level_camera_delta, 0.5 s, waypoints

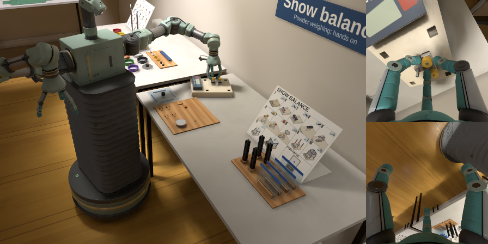R -503 724 1120, 0 100 0, 77 0 64, 142, tips 0 -82 147, 71 41 147, -71 41 147. L 222 953 1883, 7 100 -6, -13 6 99, 30, tips 0 23 147, 20 -11 147, -20 -11 146. Base. Camera 1029, 1 58 82, 100 -2 0

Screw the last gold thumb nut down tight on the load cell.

R500500500500500500500 L500507500492378507498t500498500i498502500m502501500 B500500500
